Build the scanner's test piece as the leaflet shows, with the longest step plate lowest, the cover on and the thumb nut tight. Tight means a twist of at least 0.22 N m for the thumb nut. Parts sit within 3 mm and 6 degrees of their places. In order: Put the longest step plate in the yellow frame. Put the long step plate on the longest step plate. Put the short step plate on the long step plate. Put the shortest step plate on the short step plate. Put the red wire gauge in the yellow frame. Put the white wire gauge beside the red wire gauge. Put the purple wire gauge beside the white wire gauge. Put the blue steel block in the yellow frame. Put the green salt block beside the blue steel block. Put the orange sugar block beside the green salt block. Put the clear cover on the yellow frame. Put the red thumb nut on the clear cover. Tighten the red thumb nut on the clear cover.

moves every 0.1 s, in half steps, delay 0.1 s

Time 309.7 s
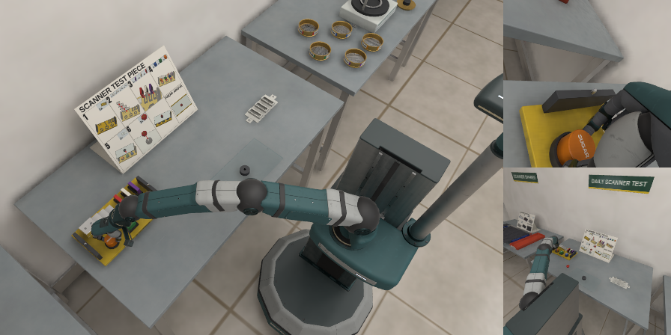C559 R396821368500600500400500501019t515523624i515570625m507544563e510745371

R500502500
R500504500
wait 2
Rt500507499i501493499
Rt500501500i500500501
Rt500498500i500502500
Rt500496500i500504500
Rt500491499i500508499m500499503
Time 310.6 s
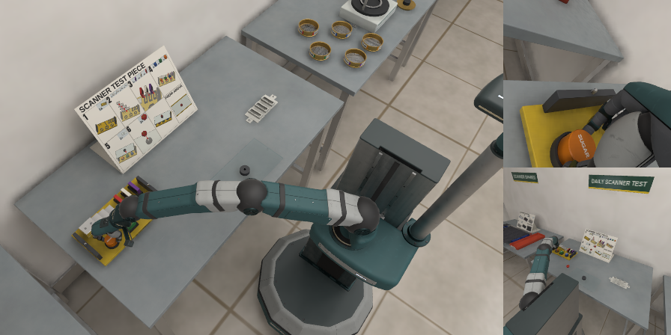C559 R396821367500600500400500501022t515521625i515572626m507544563e510745370

Rt500492500i500508500m500499506
Rt500495500i500505500m500499508
Ri500501500
Rm499500505
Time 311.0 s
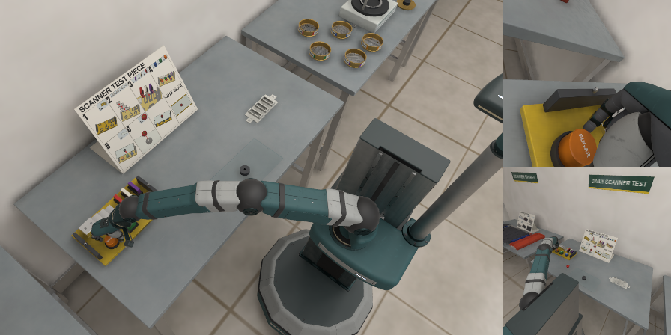C559 R396821367500600500400500501033t515514624i515580625m507543569e510745370

R502498501m499500504
hold
R500498500
R500496500
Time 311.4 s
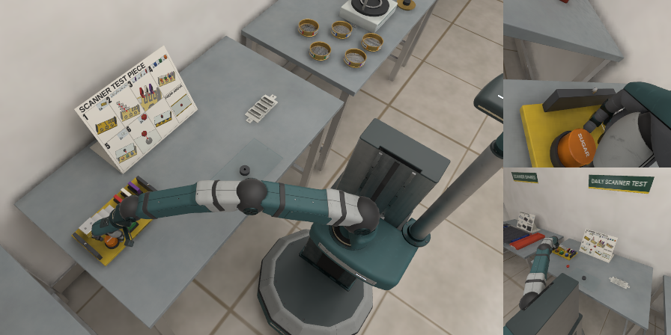C559 R396821368500600500400500501033t515514624i515579625m506543574e510744371

R502490501
R502480501
R502472501
R507468501
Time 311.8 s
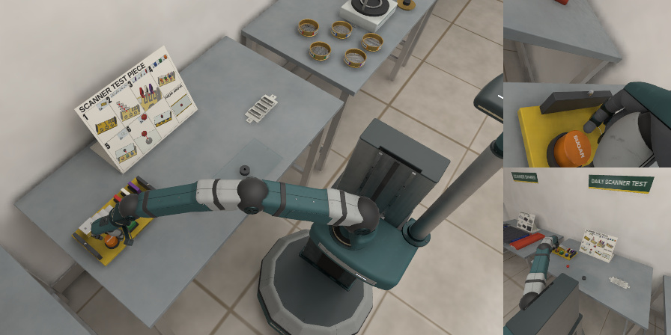C559 R396818368500600500400500501033t515514624i515579625m506543574e511743371

R516464503
R528460507500502500500
R543458514
R559458520500502500500
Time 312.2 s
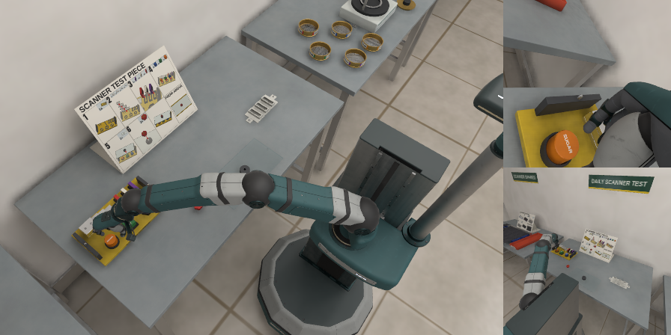C559 R401810369500600500400500502033t515514624i515579625m506543574e514735371

R571460524500504500500
R576472536500506497500
R577490555500510497500
R575502566500512497500
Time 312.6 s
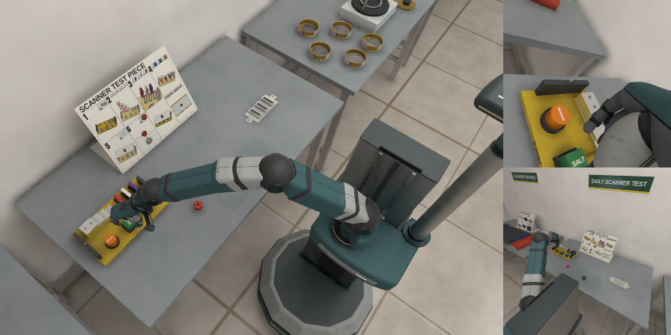C559 R416803375499600500400499505033t515514624i515579625m506543574e525717373

R575504566501512498500
R577504563501512498500
R580504560501512498500
R582504557501512498500
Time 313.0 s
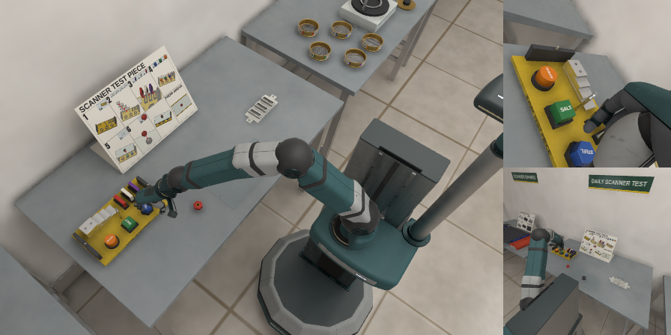C559 R433804389499600500401499514033t515514624i515579625m506543574e535706377

R584502556501512498500
R582502554500512497500
R582504552500512497500
R583504547501512498500
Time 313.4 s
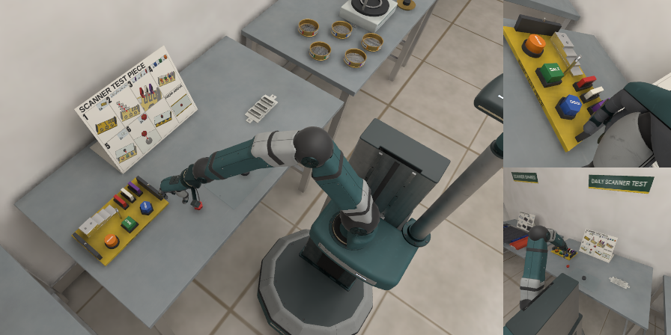C559 R450805400500600500403500523033t515514624i515579625m506543574e545698381

R584504546500514500500
R581504553500516500500
R575508566500518497500
R570510575500520497500
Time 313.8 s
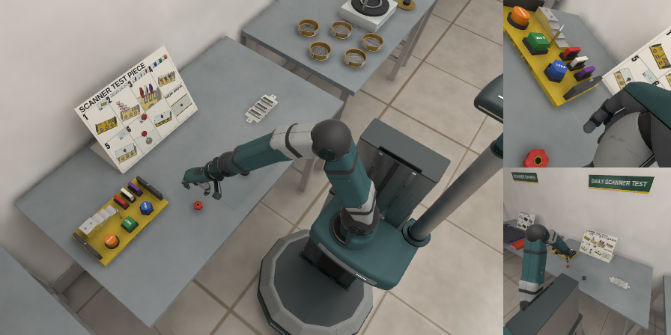C559 R468806410499600500406499534033t515514624i515579625m506543574e555693382

R569510577501520498500
R570512575501520498500
R574516574501522498500
R574516568500522500500
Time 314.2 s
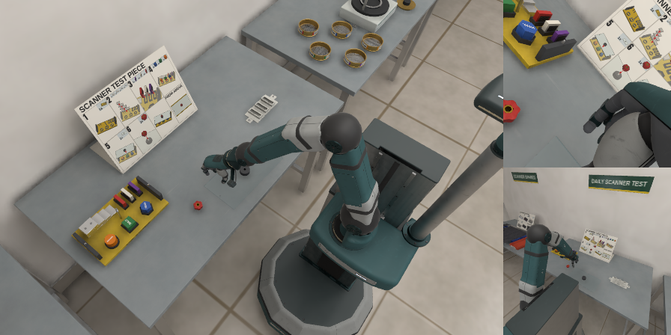C559 R483809425500600500412500548033t515514624i515579625m506543574e561691386

R575512564501520498500
R572510554501518498500
R567510544501518498500
R556512538500516500500
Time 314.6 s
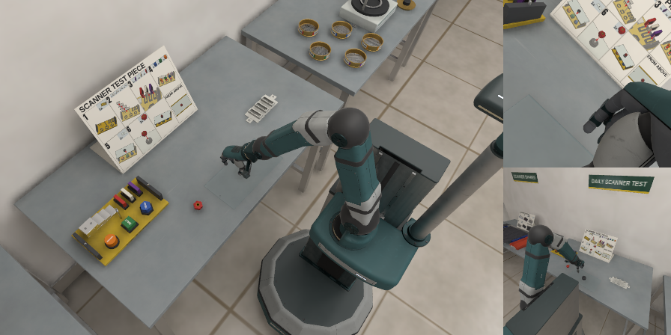C559 R498811437500600500420500560033t515514624i515579625m506543574e566690389

R544518531501512498500
R532524524501508498500
R520526516
R511522512500504500500
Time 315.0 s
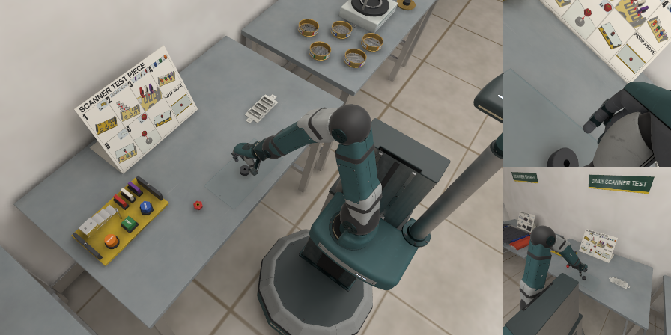C559 R506815442500600500425500566033t515514624i515579625m506543574e567690392

R508518509
R506510505
hold
R502502501500500500500
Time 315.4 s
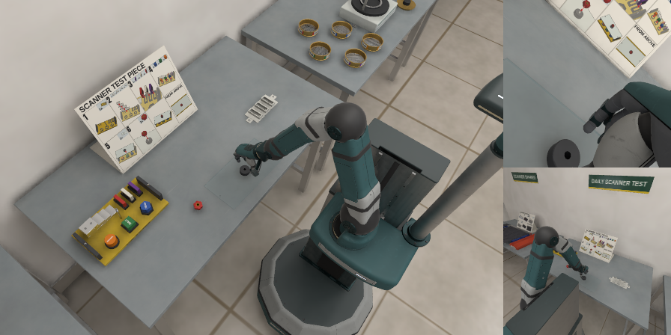C559 R507819443500600500426500568033t515514624i515579625m506543574e565691395

hold
hold
Ri500502501m500500501
Rt500494501i501508502m500501512
Rt500485501i503517501m499512532
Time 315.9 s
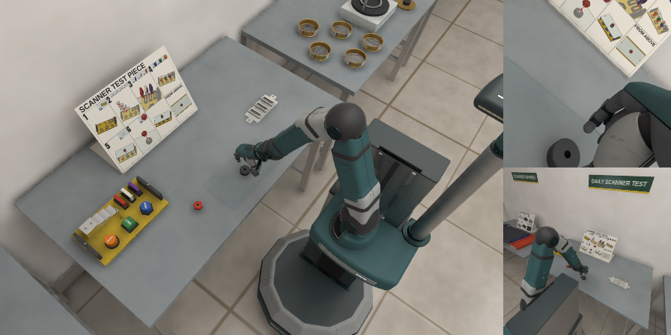C559 R508819444500600500426500568033t515514624i515580625m506543574e565691395

Rt500478499i505519499m498540546
Rt500480498i505518497m498560538
Rm499544520
Rm500526503
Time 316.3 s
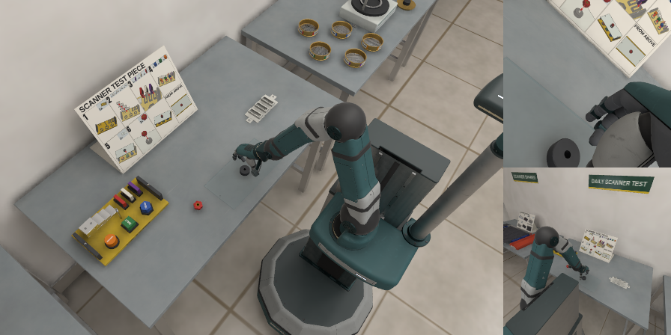C559 R508819444500600500426500568080t515493624i519600626m504576622e565691395

Rm500512499
hold
hold
hold
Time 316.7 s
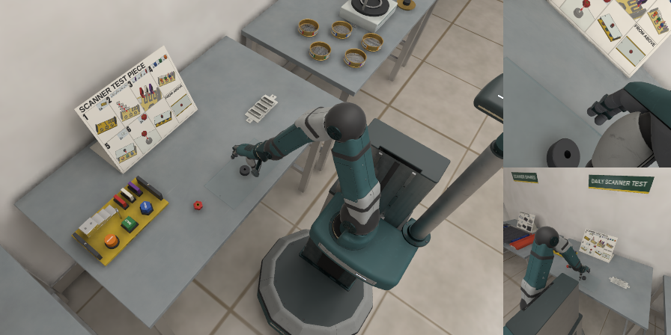C559 R508819444500600500426500568096t515488623i521606624m504605625e565691395

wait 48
Rt500516501i500484501m500487500
R500502497
R500506497t500514500i500486500m500488500
R500510497t500511500i501490500m500488500
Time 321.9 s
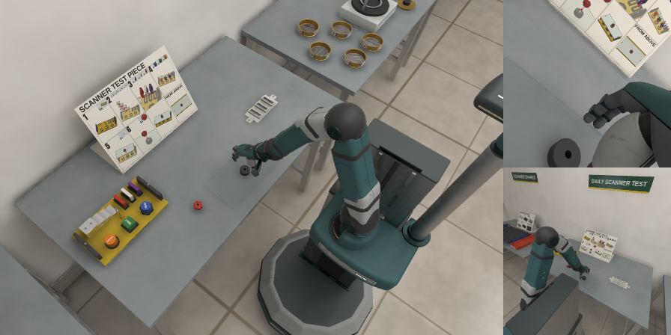C559 R508819443500600500426500568076t515502624i521591625m504595625e565691395

R500512497t500507500i501494500m500488500
R500514497t500506500i500495500m500495500
R500516497t500501500i500499500
R498516499t500505500i500496500m501500500
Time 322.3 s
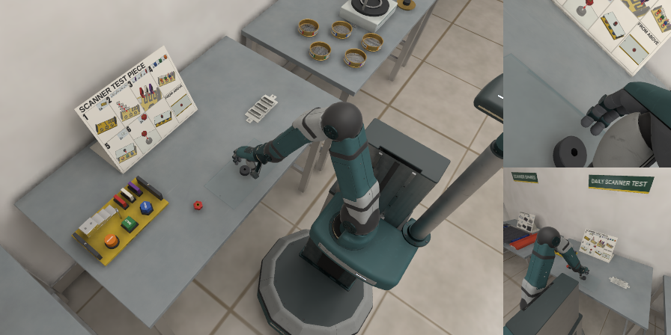C559 R508822443500600500426500568059t515510624i521583625m504585625e564693396

R498516499t500501500i500499500m500497500
R500516500t500504500i500497500m500498500
R500514500t500499500i500501500m500498500
R500510500
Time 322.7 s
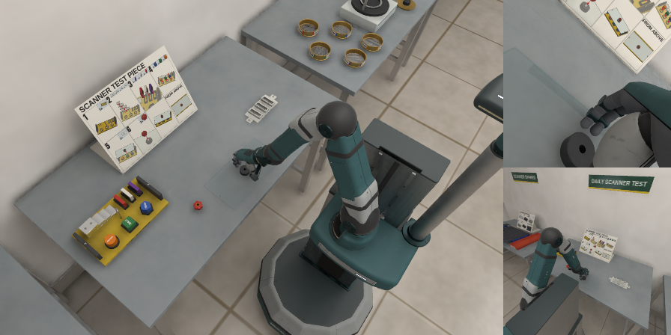C559 R507826443500600500426500568055t515513624i521581625m504584625e561694398

R500506500
R501504498
R500502500
hold
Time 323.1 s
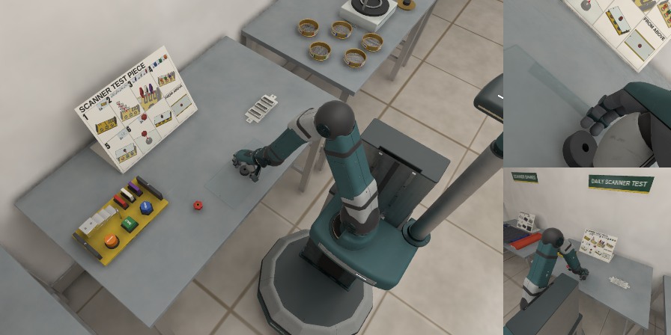C559 R507827443500600500426500568056t515512624i521582625m504583625e560695399

R500500500
hold
Rt500505500i500495500m500495500
hold
Rt500505500i500495500m500495500
Rt500504500i500495500m500495500
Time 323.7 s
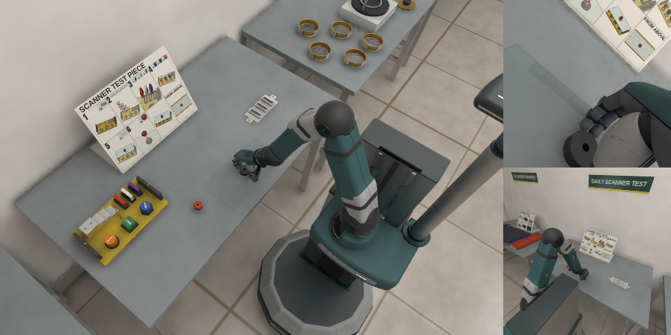C559 R507827443500600500426500568048t515515624i521578625m504579625e560695400

Rt500504500i500495500m500495500
Ri500495500m500495500
Rt500504500i500495500m500495500
Rt500504500i500495500m500495500
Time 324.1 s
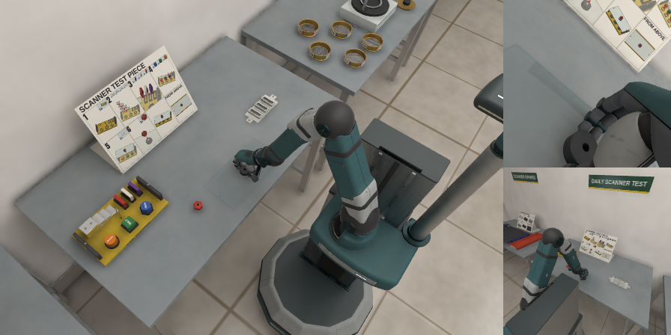C559 R507827443500600500426500568039t515519624i521572625m504573625e560695400

Rt500504500i500495500m500498500
Rt500504500i500495500m500501500
Rt500504499i500497499m500498499
Rt501514497i499491498m500494499
Rt501518495i499489496m500493498
Rt501517496i499489497
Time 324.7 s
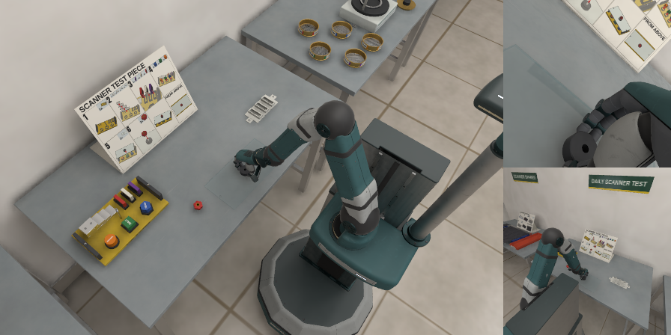C559 R507827443500600500426500568031t516523624i521568625m504570625e560695400

Rt501518496i500488497m500493498
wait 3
R500498500
R500496500
R500494500
R500492500t501520494i499487496
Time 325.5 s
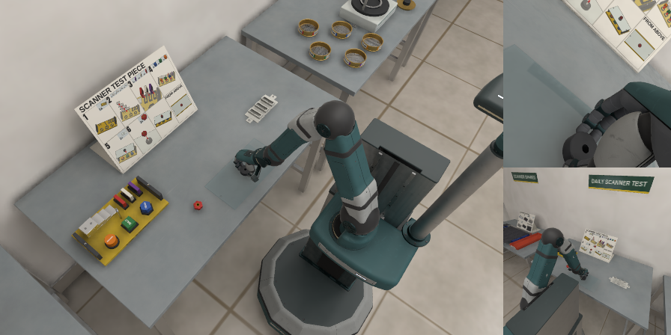C559 R507827443500600500426500568030t515524624i522568625m504570625e560695399

R500492500t501523493i499485495m501491497
R500490500t502525492i499484495
R500486500
R498482499m500490497
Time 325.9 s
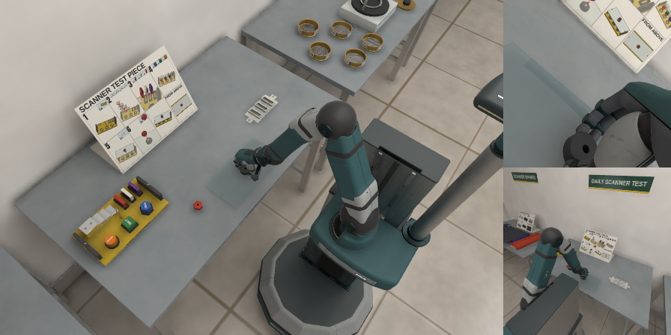C559 R507825443500600500426500568029t515524624i522567625m504570625e561694399

R497474500
R496468502
R490458510
R480454518
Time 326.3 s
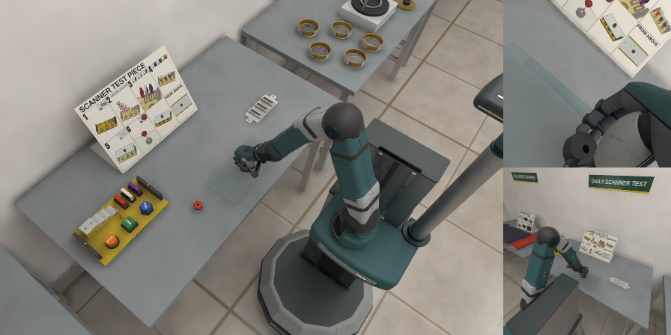C559 R507819443500600500426500568029t515524624i522567625m504570625e564692396

R471450526500498500500
R467448527
R465448531
R462452534500500500500
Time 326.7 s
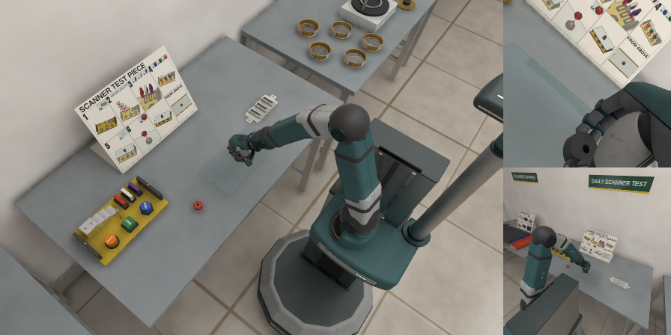C559 R500809448500600500426500567029t515524624i522567625m504570625e567690393

R458460535
R452470536
R450482536502498501500
R447488537
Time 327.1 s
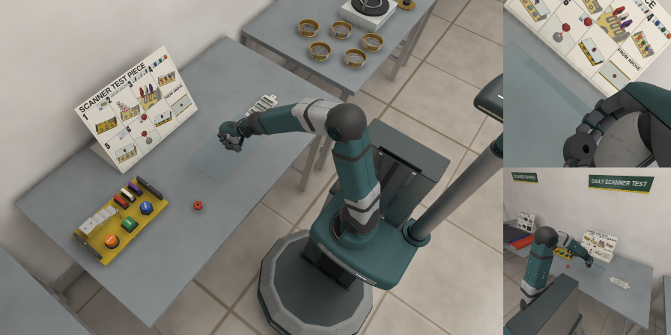C559 R491801456500600500426500567029t515524624i522567625m504570625e565691394

R446490538
R446490538500498500500
R446490538
R446490538
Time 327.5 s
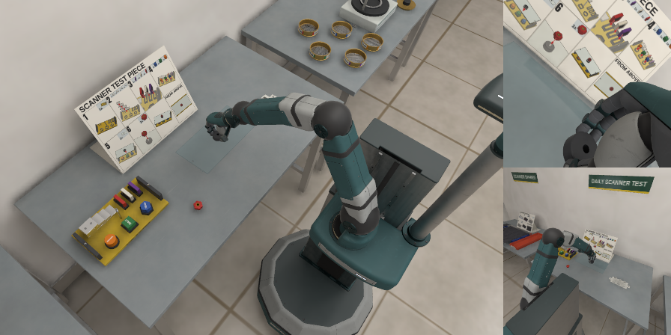C559 R479800464501600500425501566029t515525624i522567625m504570625e558696400

R447490537
R452490533502498501500
R462490528
R469492522
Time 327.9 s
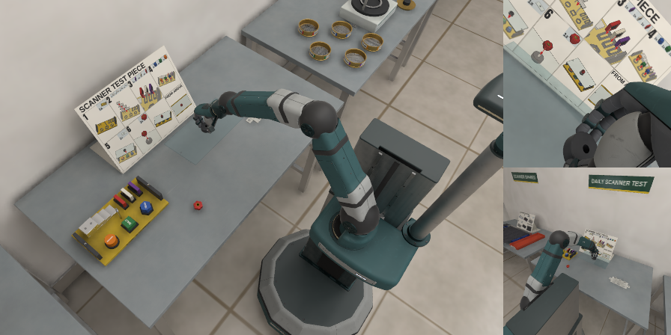C559 R468798472501600500424501565029t515525624i522567625m504570625e552702405

R480494515
R487496510
hold
Rt504524492i498484495
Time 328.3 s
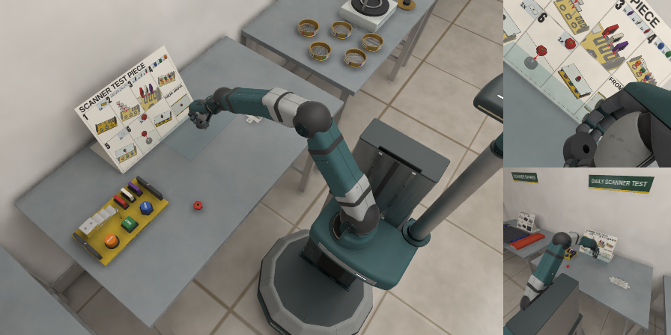C559 R464797475500600500424500565029t515525624i522567625m504570625e549705407

hold
hold
B502500500
B508500500
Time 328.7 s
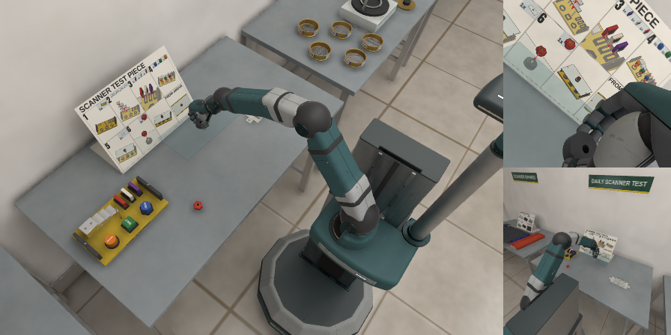C559 R464797475500600500424500565029t517524624i521567625m504569625e549706408

B516500500
B525500500
Rt501524492 B534500501
B541500501
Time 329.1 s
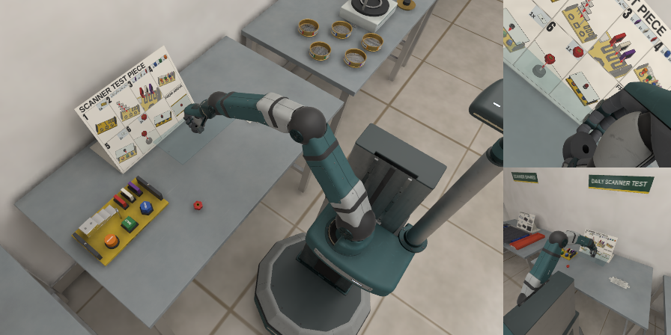C559 R459797469500600500424500565029t517524624i521567625m504569625e545706402

B548500501
B554500501
B560500501
B564500501
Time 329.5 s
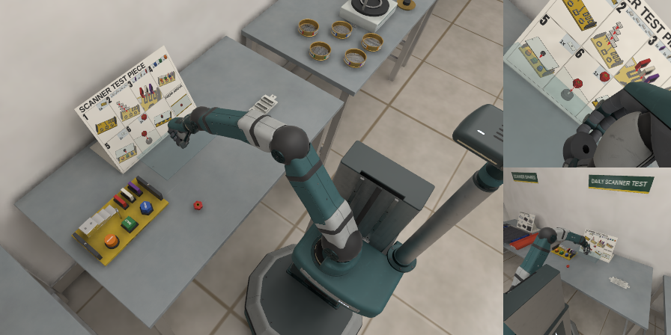C559 R446797451500600500424500565029t516524624i521567625m504569625e532706386

B568500501
B570500501
B571500501
B571500501
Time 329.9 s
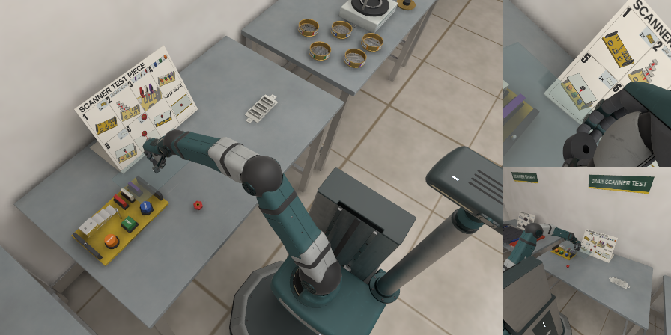C559 R428797427500600500424500565029t516524624i521567625m504569625e515706363

Rt501524493m501490496 B571500501
B568500501
B564500501
B560500501
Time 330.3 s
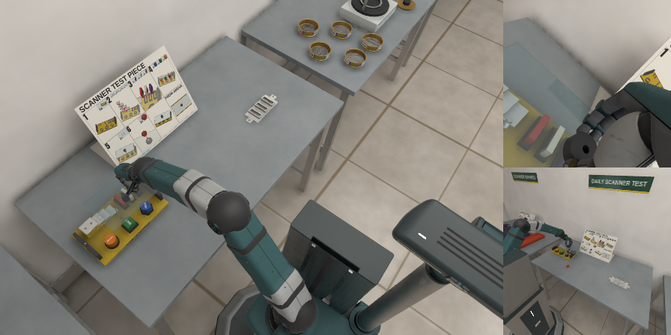C559 R410797403500600500423500564029t516524624i521567625m504569625e497706339

B555500501
B549500501
B542500500
B535500500
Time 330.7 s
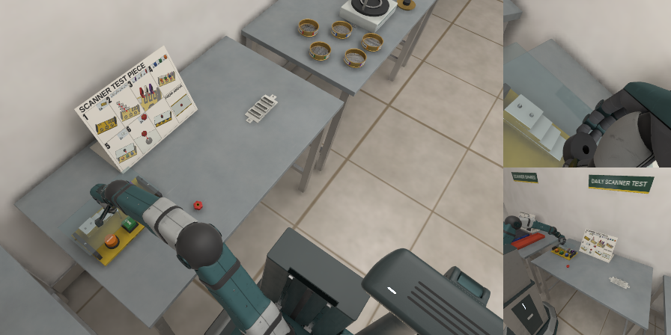C559 R396798384500600500423500564029t515524624i521567625m504569625e482706320

B527500500
B518500500
B509500500
hold
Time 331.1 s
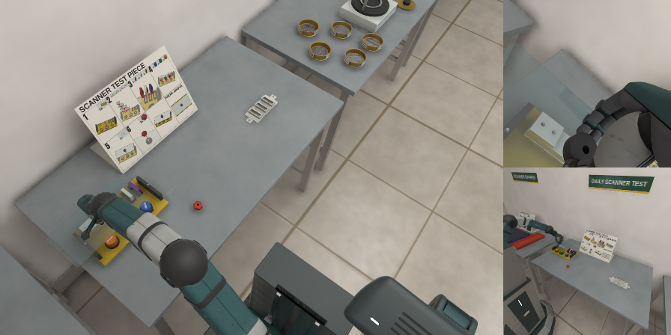C559 R389798376500600500423500564029t515524624i521567625m504569625e475706310

hold
hold
hold
R502498501
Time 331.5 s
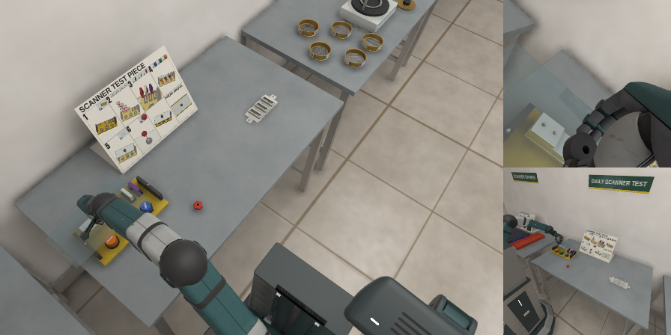C559 R389797376500600500423500564029t515524624i521567625m504569625e474706309

R503500505
R505500509t500525492
R510502513501502498500
R514504517
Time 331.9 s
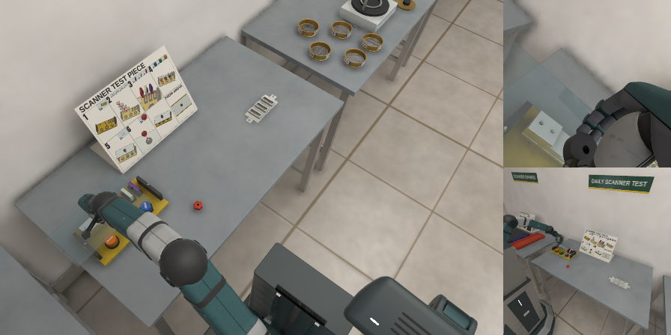C559 R390798378500600501423500564029t515524624i521567625m504569625e474706310

R515506520503502500500
R516506521
R518506520501502498500
R514506517t503525493i499485496
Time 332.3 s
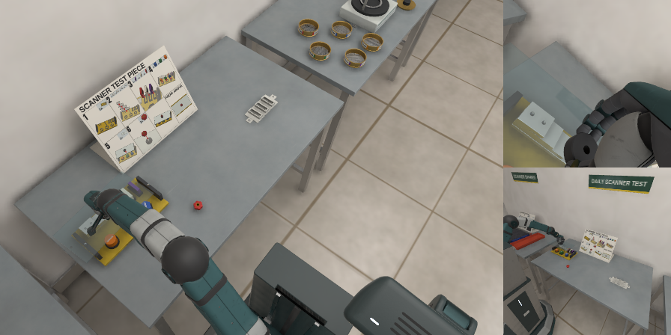C559 R393800382501600502424500565029t513524624i521567625m504569625e475706312

R510504513501500498500
R507502511
R506498508
hold
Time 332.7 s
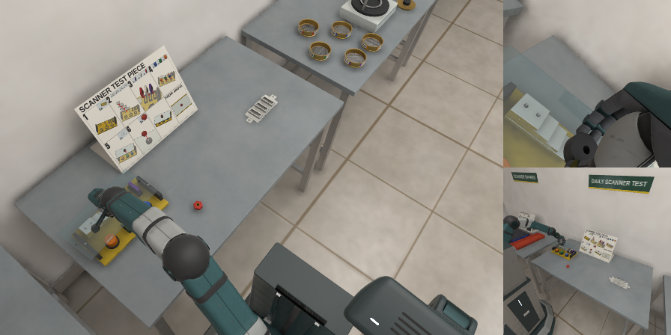C559 R395801384502600502425500566029t514524624i521567625m504569625e475707313

R502498501502500501500
R502498501
hold
Rt504525492
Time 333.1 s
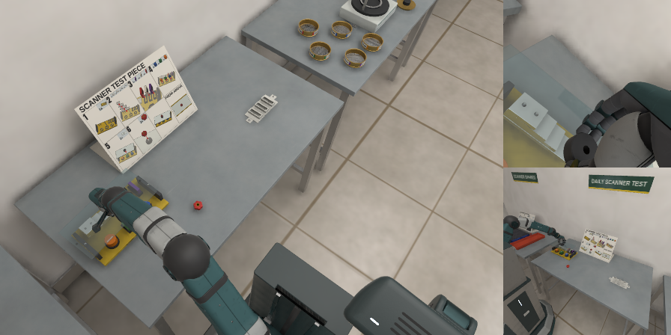C559 R396801385501600503425499566029t514524624i521567625m504569625e476707313

hold
hold
R500498497
hold
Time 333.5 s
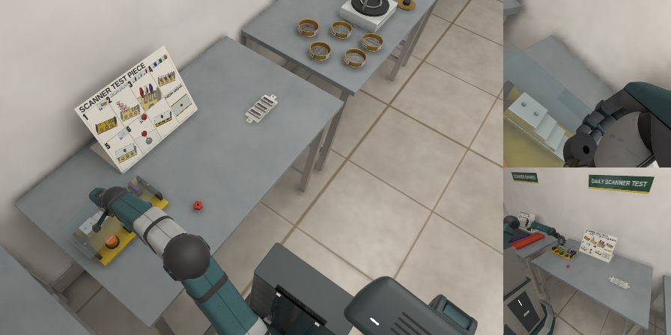C559 R396801385502600503425499566029t515524624i521567625m504569625e476707313

hold
hold
B497500500
B488500500
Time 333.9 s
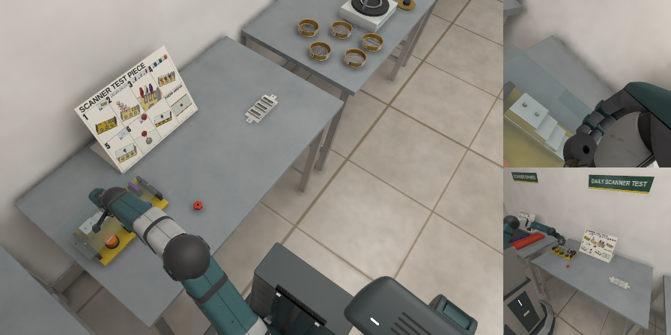C559 R396801385501600503425499566029t515524624i521567625m504569625e476707313

B481500500
B483500500
hold
hold
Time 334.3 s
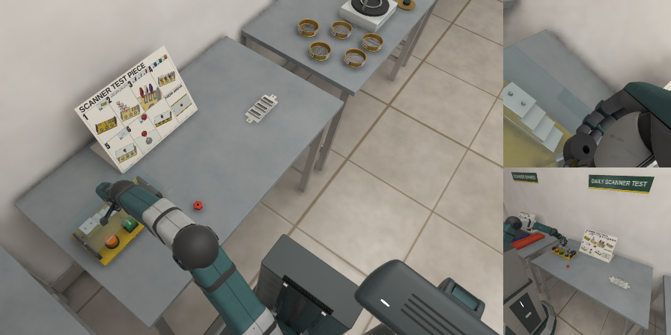C559 R400801390501600503425499566029t515524624i521567625m504569625e479707318

hold
hold
hold
hold
